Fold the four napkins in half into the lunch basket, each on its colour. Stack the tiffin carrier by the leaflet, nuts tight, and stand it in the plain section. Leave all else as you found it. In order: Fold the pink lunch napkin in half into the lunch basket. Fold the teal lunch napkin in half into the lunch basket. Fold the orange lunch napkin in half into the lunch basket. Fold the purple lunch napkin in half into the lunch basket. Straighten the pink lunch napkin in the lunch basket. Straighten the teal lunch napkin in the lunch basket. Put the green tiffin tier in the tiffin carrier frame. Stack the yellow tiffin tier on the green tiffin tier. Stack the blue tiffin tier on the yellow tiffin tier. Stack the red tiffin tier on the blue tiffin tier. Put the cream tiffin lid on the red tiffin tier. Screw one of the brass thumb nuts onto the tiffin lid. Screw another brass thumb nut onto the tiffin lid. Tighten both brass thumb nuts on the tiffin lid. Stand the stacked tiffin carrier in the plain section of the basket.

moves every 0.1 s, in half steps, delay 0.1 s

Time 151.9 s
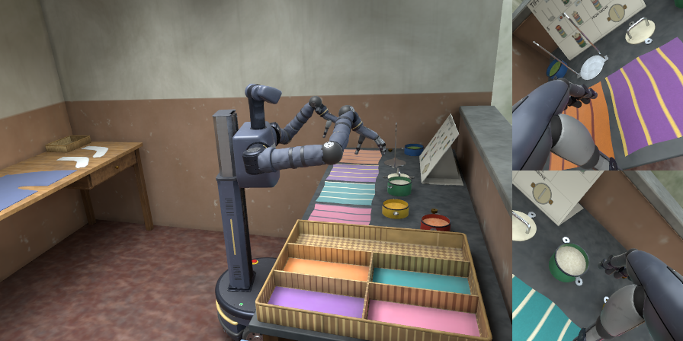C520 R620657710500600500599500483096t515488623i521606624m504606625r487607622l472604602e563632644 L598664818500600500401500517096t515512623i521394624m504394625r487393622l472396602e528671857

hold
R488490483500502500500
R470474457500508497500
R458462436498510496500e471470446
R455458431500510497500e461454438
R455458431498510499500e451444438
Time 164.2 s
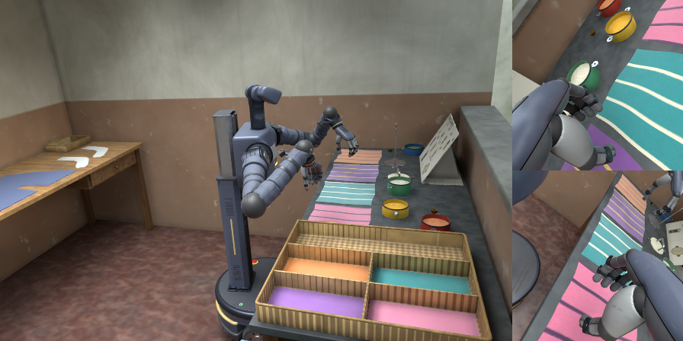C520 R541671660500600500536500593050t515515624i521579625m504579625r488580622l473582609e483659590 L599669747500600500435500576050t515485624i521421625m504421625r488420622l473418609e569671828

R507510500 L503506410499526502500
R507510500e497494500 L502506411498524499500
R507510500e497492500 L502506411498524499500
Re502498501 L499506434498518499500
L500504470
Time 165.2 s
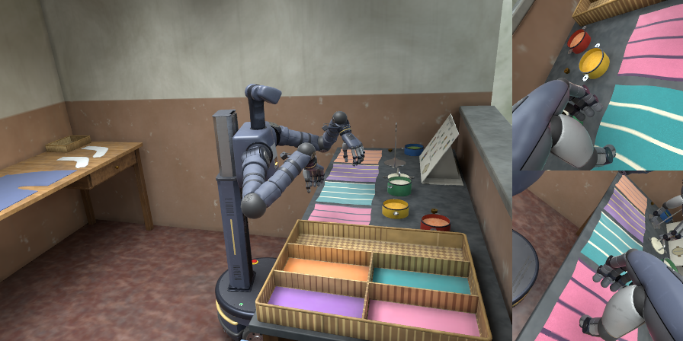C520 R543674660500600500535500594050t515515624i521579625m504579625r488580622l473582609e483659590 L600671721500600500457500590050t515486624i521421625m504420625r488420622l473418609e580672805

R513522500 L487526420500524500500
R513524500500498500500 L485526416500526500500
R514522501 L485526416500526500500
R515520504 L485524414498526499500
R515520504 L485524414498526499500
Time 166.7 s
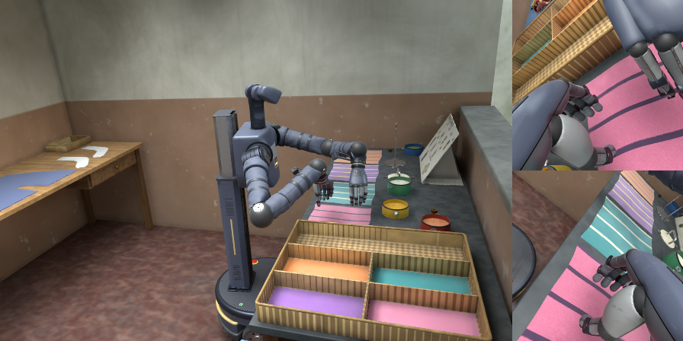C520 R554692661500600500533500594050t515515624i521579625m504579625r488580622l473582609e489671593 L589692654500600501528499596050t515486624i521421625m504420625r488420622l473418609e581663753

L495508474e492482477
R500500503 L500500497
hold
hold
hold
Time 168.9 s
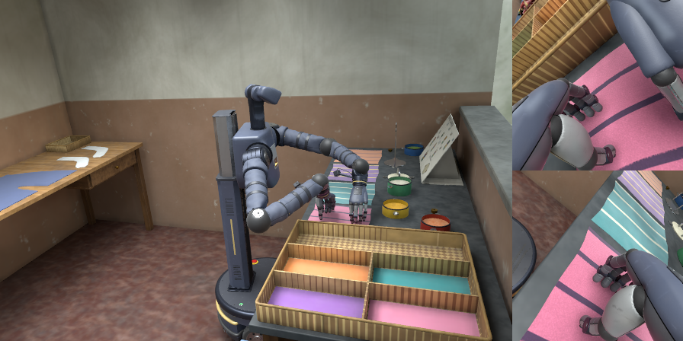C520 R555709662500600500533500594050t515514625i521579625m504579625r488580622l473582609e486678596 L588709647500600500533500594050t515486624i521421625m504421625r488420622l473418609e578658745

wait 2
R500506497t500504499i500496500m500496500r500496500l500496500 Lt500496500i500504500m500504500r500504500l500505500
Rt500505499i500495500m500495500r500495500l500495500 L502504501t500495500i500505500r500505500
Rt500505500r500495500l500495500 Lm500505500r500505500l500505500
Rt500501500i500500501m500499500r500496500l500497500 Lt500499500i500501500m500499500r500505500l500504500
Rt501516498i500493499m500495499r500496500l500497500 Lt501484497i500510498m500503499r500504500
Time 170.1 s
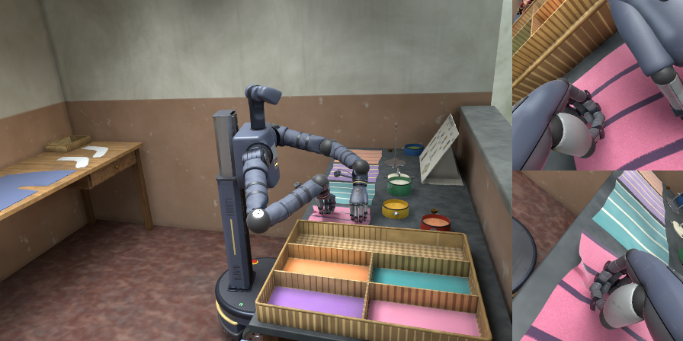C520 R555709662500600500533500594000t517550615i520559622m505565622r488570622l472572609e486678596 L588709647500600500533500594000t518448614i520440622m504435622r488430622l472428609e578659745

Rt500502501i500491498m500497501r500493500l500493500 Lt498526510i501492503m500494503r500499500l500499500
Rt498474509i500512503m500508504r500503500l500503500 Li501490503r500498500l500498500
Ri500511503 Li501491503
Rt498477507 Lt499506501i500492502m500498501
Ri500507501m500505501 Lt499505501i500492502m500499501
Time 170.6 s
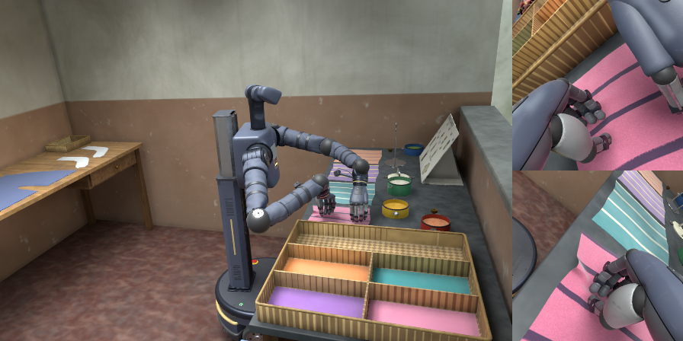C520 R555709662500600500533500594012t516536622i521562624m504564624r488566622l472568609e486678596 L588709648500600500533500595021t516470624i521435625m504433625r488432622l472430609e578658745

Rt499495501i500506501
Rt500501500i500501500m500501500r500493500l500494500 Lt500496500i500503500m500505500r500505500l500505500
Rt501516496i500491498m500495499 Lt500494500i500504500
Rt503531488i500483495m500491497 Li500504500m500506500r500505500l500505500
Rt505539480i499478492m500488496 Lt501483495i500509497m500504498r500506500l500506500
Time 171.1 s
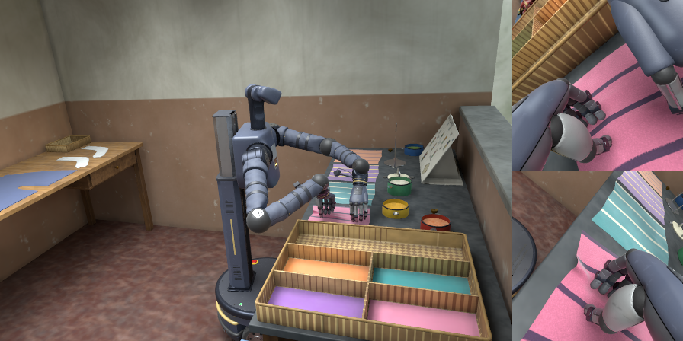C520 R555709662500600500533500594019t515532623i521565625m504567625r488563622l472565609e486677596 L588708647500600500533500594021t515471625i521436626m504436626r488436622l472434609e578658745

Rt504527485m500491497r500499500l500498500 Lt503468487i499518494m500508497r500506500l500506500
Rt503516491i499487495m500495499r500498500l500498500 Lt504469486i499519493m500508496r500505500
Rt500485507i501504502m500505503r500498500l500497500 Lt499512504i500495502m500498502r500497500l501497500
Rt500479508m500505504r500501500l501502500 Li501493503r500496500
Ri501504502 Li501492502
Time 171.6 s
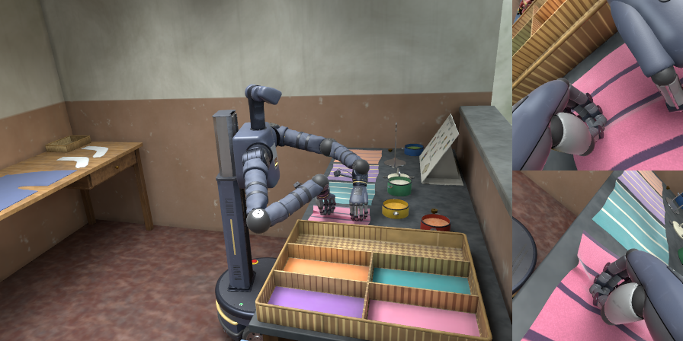C520 R555709662500600500533500594000t515552617i520558623m504557623r488560622l472561609e486678596 L588709647500600500533500594000t515453619i520444624m504444623r488442622l472440609e578658745

R500502500 Li501492502
Rr500501500l500501500 Li501493502m500497501
Rt500495501i501503501m500503501 Lt500503501i500494502
Lt500503501
Rt500502501i500497501m500496501r500495500l500495500 Lt500495500i500503500m500504500r500506500l500505500
Rm500496500 Li500505500m500505500
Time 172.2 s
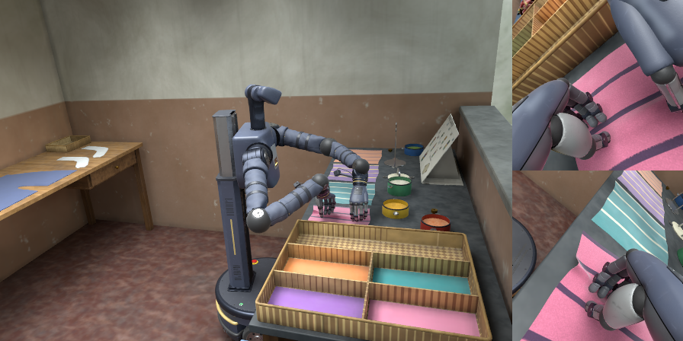C520 R555709662500600500533500594011t515534624i521560625m504560625r488562622l473564609e486677596 L588709648500600500533500595013t515467625i521440625m504439625r488438622l473436609e578658745

Rt500503500i500495500m500495500r500494500l500495500 Lt500494500i500505500m500505500r500506500l500505500
Rt500506500i500493500m500500499r500494500l500495500 Lt500493500i500506500m500505500r500506500l500505500
Rr500494500l500495500 Lt500494500i500507500m500505500r500506500l500505500
Rt500505500i500497499m500502500r500494500l500494500 Lt500494500i500507499m500505500r500506500l500505500
Rt500506499r500494500l500494500 Lt500494500i500503499m500506500r500505499l500505500
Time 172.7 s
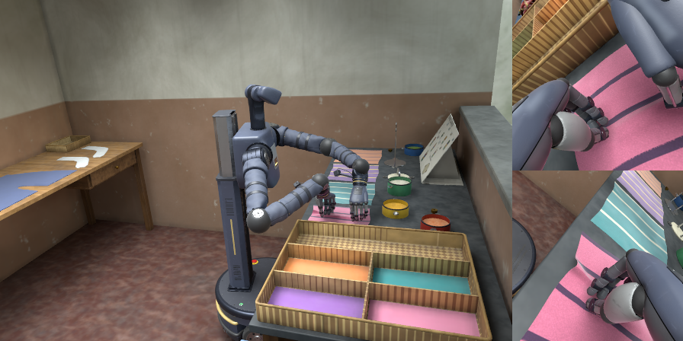C520 R555708662500600501533499594002t515540625i521556627m504558625r488552622l472555609e486678596 L588708647500600500533500595000t515459625i521445627m504447626r487449622l472445609e578658745

Rt500506499l500494500 Lt500495500m500506500l500505500
Rt500505500 Lt501490496i499510497m500503498l500504500
Lt503472487i498520492m501508495r500501500
Rt500503499i500496499m500498500r500503499l501503500 Lt506459477i497528487m501512493
Rt502520491i499485495m500492497r500502499l500503500 Lt506458475i496529485m501512493
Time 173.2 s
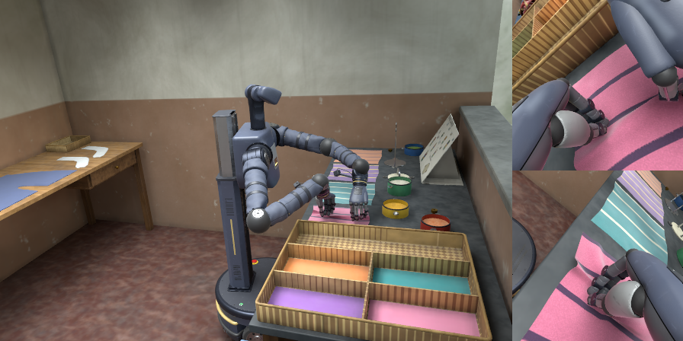C520 R555708662500600501533499594000t515545625i521556626m504559625r487547622l472549609e486678596 L588708647500600500533500594000t515453624i522447626m505451625r487453621l472451609e578658745

Rt504535480i498477490m500488495r500501500l500501500 Li496529485
Rt506538476i497473487m501488494 Lt507462476
Rm501489495
Rt508531480i498479489
Ri497480489
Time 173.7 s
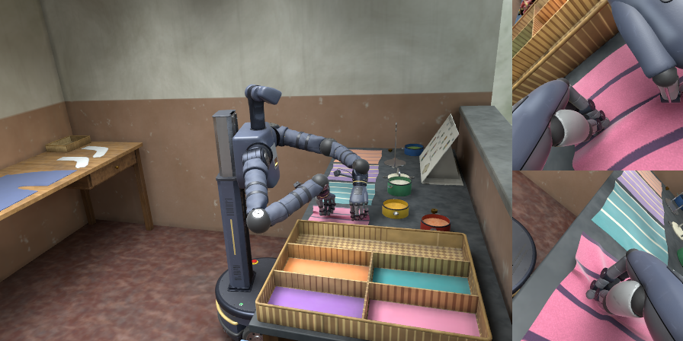C520 R555709662500600501533499594000t513555621i521550625m504554624r487549622l472550609e486678596 L588709647500600500533500595000t514448623i522448626m503452625r487453621l472451609e578658745

hold
hold
hold
hold
hold
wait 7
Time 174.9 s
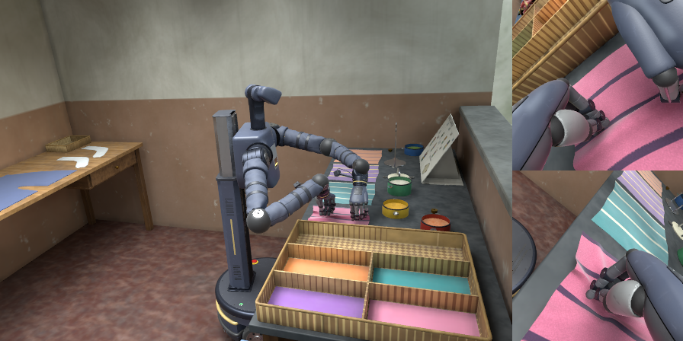C520 R555709662500600500533500594000t513556621i522549624m504555624r487549622l472550609e486678596 L588709647500600500533500595000t514448623i522448626m503452625r487453621l472451609e578658745

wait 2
R500496500 L502496501
R498488499 L500488503
R500480500 L500480500
R500478500 L499478502
R500480500 L499480502
R500480500 L500482500t501508502i499501500m501498501r500496500l500497500
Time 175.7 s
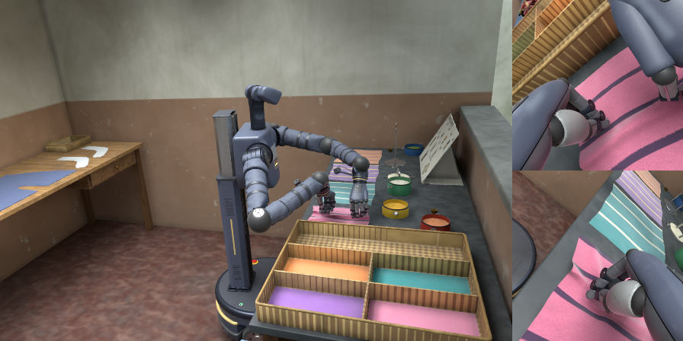C520 R555705662500600500533500594000t513556621i522549624m504555624r487549622l472550609e487677595 L588705647500600500533500594000t514448623i522449626m503452625r487453621l472451609e579657746

R500480500t507527480r500502500l500503500 L500482500l500496500
R500480500 L500480500
R500478500 L500480500t501502500i499504498
R502480501 L498480499t501497499i499506498m500499500
R502488501i497481490 Lt501493497i499508497m500500499
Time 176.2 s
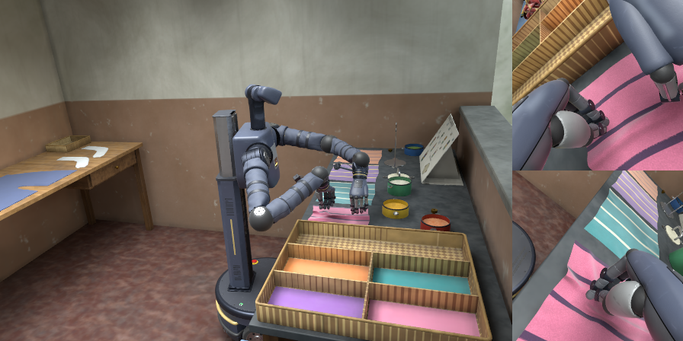C520 R555700662500600500533500594000t513555620i522549624m504554624r487550622l472553609e489675595 L588700648500600500533500595000t515454624i522447626m504452625r487449621l472447609e579654746

Lt502491496i499508497m500501499
Lt502493498i499507498
Lt502496498i498505498m500499500
hold
Lt502495498m500499500
Lt504478490i498515494m500504498
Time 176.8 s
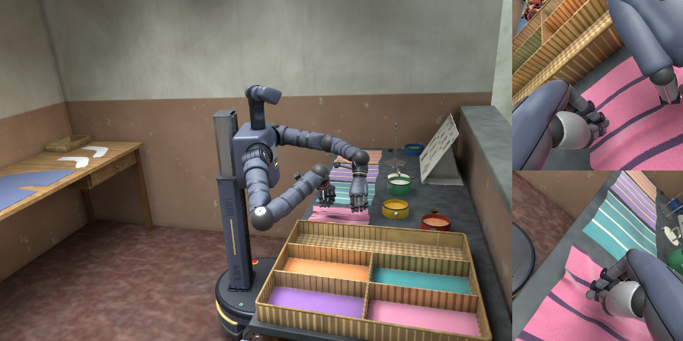C520 R555698662500600500533500594000t513555620i522549624m504554624r487551622l472553609e490675595 L588699647500600500533500594000t514454623i521449626m504452624r487449621l472447609e579653746

Rt507526482i497482491m501491496r500501500l500501500 Lt504477489m500503498r500499501l500499500
R498504499t504505497i499500500m500507502r499514503l497512502 L499504502t502497499i501497500m500488503r499485504l497488502
R500510497t501462508i502531505m499530505r499537504l496534500 L499508502t502534504i501468503m498461505r499462504l496467501
R500512497t499439504i501552501m500550502r499549500l499545494 L500510500499500502500t501550502i502451499m499450503r499451500l499455495
R498510499t502442503i501549499r501537498l502532494 L501510498t502554499m501456499r501463497l503467493
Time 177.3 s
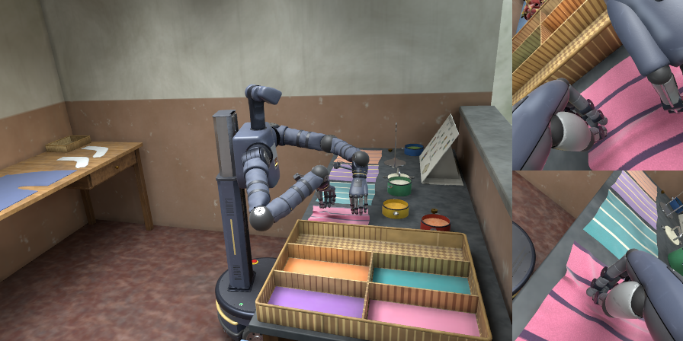C520 R555700662500600500533500594013t513540625i523564628m504571628r486575626l468575612e489675595 L588700648500600500533500594021t514468626i520435629m503429629r486424626l468425612e579654746

R500510500t502462495i498530495l504519492 L500508500l503484494
R501510498501500498500m500508498r501509497l502508496 L499508502498500499500i501485496m501489497r501491497l502492496
R501512498t501492498l501505497 L499510502l501494497
R500510500 L498510499m500498499
R500510500 L498508499r500499500
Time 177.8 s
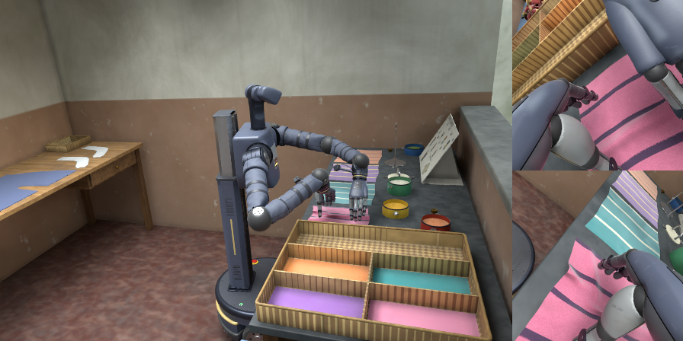C520 R555703661500600501533499594096t515488623i521606624m504606626r487606622l472603603e487675595 L588703647500600499533501594096t515511623i521397625m504394625r487393622l472397603e579656746

R500510497 L497508500t500501500e500498500
R500510497 L499510502e500500503
R498510499 L499510502499500502500e500504503
R500510500 L500512500
R500510500 L500510500
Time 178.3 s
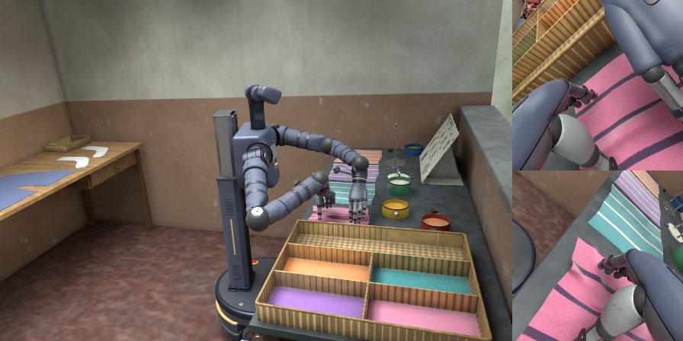C520 R555705661500600501533499594096t515488623i521606624m504606626r487606621l472603603e486675595 L587705647499600499533502594096t515512623i521396625m504394625r487393622l472397603e579657746

R500512500 L499512502
R500512500 L499512502
R500512500 L500512500
R500510500 L501510498
R500506500
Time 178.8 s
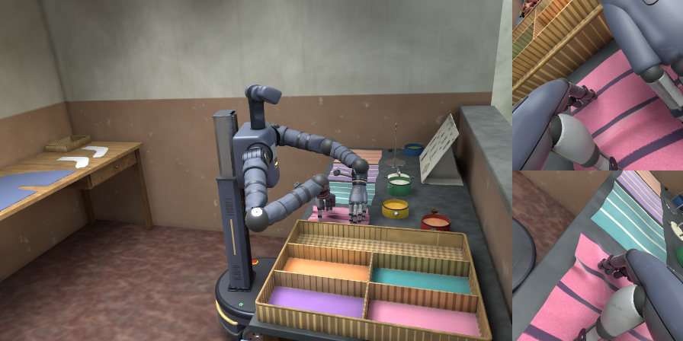C520 R555709661500600501533499594096t515488623i521606624m504606626r487606621l472603603e485676595 L587708647499600499533502594096t515512623i521396625m504394625r487393622l472397603e579658746

hold
R500502500500500500500 L500500500
hold
Rt500504501i500495501m500496499r500494500l500496502 Lt500493501i500505500m500506500r500505500l500504502
hold
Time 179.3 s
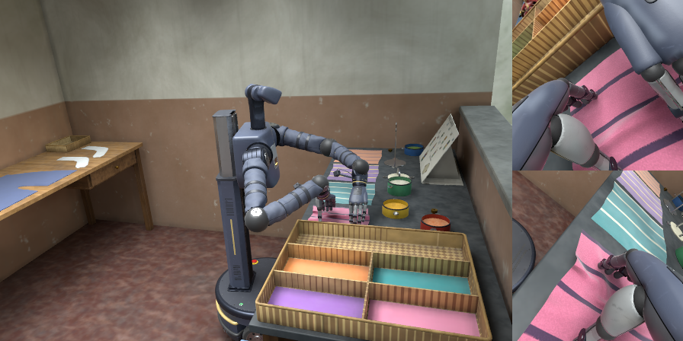C520 R555709661501600502533498594096t515488623i521605624m504606626r487606621l472603603e484676595 L587709647499600499533502594096t515512623i521396625m504394625r487393622l472397603e578659746

Rt500506501i500494501m500495500r500494500l500495502 Lt500492501i500503500m500506500r500505500l500504502
Rt500508501i500494500m500494501r500494500l500495502 Lm500506500r500505500l500505502
Rt500508501m500493501r500494500l500495502 Lm500506500r500505500l500505502
Rt500508501i500496500r500494500l500494502 Lm500505500r500505500l499506502
Rt500507500i500495500r500494500l499495501 Li500492498m500505500r500505500l499506501
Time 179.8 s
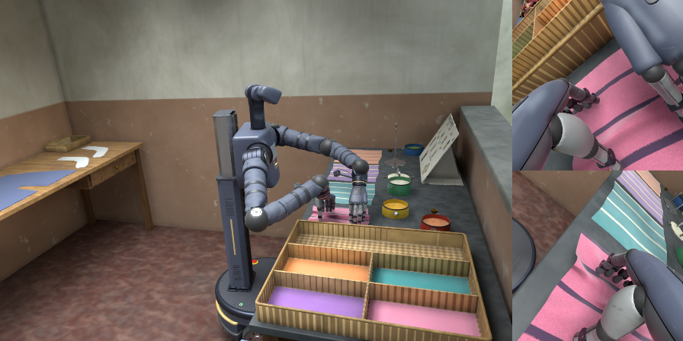C520 R555709661501600501533499594088t515495624i521595625m504600625r487596621l473590609e485676595 L587709647499600499533502594085t515505625i521404627m504404625r487402622l473410609e578659746

Rt500506500i500495500m500495500r500494500l499497500 Lt500498499m500505500r500505500l499503500
Rt500506500i500495500r500494500l499500499 Lt500495500m500505500r500505500
Rt500507500i500495500m500495500r500494500l499503498 Lt500494500m500505500r500505500
Rt500508501i500495500m500495500r500495500l499503498 Lt500494500m500505500r500505500l499497498
Rt500508501i500495500m500495500r500495500l499504498 Lt500494500m500505500r500505500l499497498
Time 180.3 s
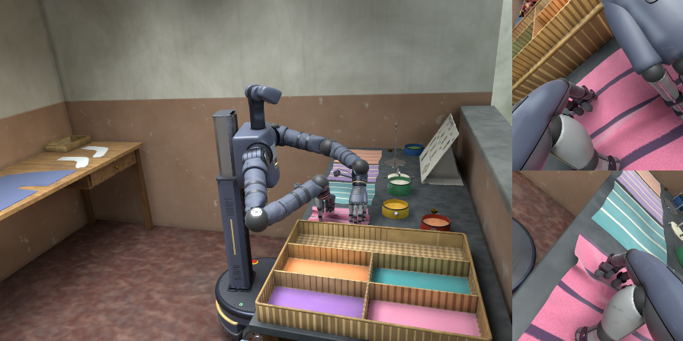C520 R555709661501600501533499594077t515500624i521588625m504596625r488586621l473582611e485676595 L587709647499600499533501594081t515500624i521397625m504411625r487410622l473417611e578659746

R500502500i500495500m500495500r500495500l499508498 Lt500494500m500505500r500505500l499492498
Ri500495500m500495500r500495500 Lt500494500m500505500r500505500
Ri500495500m500495500r500495500 Lt500494500m500505500r500505500
Ri500495500m500495500r500495500 Lt500494500m500505500r500505500
Ri500495500m500495500r500495500 Lt500494500m500505500r500505500
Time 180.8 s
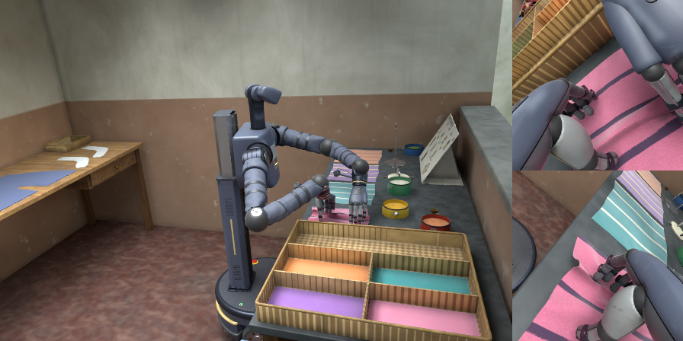C520 R555709660500600501533499594069t514502624i521582625m504590625r488579621l472590609e485676595 L587709647499600499533501594071t515494624i521397625m504418625r487418622l472410609e578659746

Ri500495500m500495500r500495500 Lt500494500m500505500r500505500
Rt501500500i500495500m500495500r500495500 Lt500494500m500505500r500505500
Ri500495500m500495500r500495500 Lm500505500r500505500
Ri500495500m500495500r500496500 Lt500495500m500505500r500505500
Ri500495500m500495500r500496500 Lt500495500m500505500r500505500
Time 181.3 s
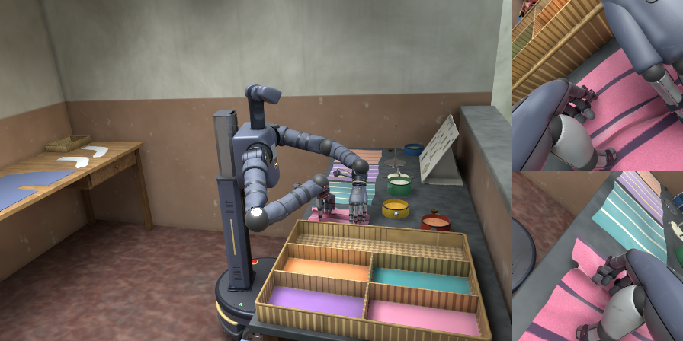C520 R555709661501600501533499594064t515502624i521579626m504582625r488571621l472590609e485676595 L587709647499600499533501594063t515489624i521397625m504426625r488425622l472409609e578659746

Ri500494500m500495500r500496500 Lm500505500r500505500
Rm500495500r500496500 Lt500496500m500505500r500505500
Ri500494499m500495500r500495500 Lt500496500m500505500r500505500
Rt500501500i500493499m500495500r500495500 Lt500496500m500505500r500505500
Rm500495500r500495500 Lt500501500m500505500r500505500
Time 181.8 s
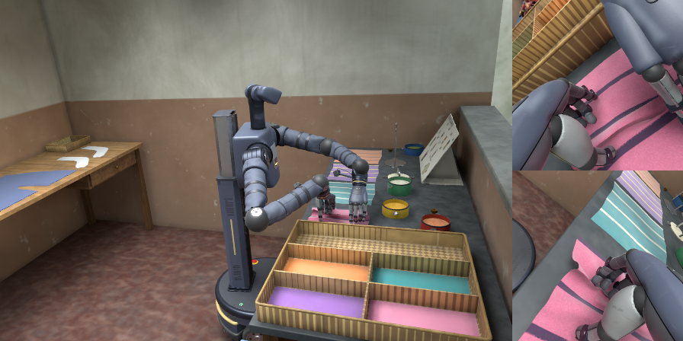C520 R555709661501600501533498594058t515502624i521574625m504574625r488565621l472590609e485676595 L587709647499600499533501594057t515487624i521397625m504434625r488433622l472409609e578659746

Ri500496500m500495500r500495500 Lt500501500m500505500r500505500
Ri500496500m500495500r500495500 Lm500505500r500505500
Rm500495500r500495500 Lm500505500r500505500
Ri500496500m500495500r500495500 Lm500505500r500505500
Ri500495500m500495500r500495500 Lm500505500r500505500
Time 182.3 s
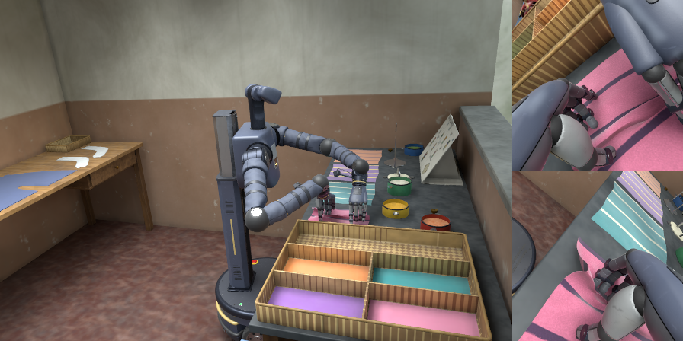C520 R555709661501600501533499594052t515502624i521570625m504568625r488558622l472590609e485676595 L587709647499600499533501594053t515487624i521397625m504441625r488441622l472409609e578659746

Ri500495500m500495500r500494500 Lm500505500r500505500
Ri500494500m500495500r500494499 Lm500505500r500506500
Ri500493500m500495500r500494499 Lm500505500r500506500
Ri500498499m500495500r500494500 Lm500506500r500506500
Rm500494500 Lm500506499r500505500
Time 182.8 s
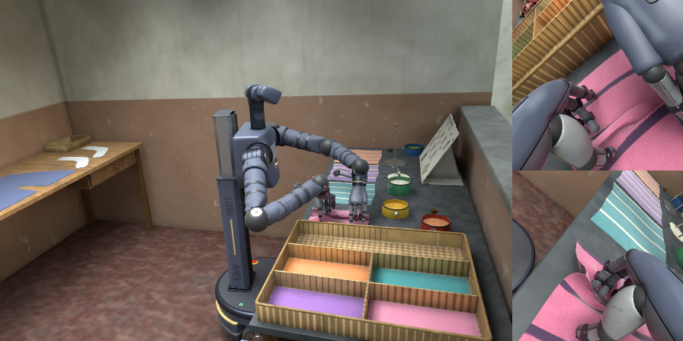C520 R555708661501600502533498594047t515503624i521567627m504561626r487550621l472590609e485676595 L587708647499600498533502594050t515487624i521397625m504447626r488449622l472409609e578659746

Rm500494499r500497500 Lt500497500i500501500m500502499r499493501
Rt500505500i500496500m500498499r500508499 Lt501492500i500503501m500501499r500477499
Rt500510500i500494499m500498498 Lt501488499i500505501m500502498
Rt500508500i500496500m500499500r500499500l501496500 Lt501488499i500503501l501501500
Rt500508500i500496500m499500500r500496501 Lt500489499i500503501m500503499r500497500
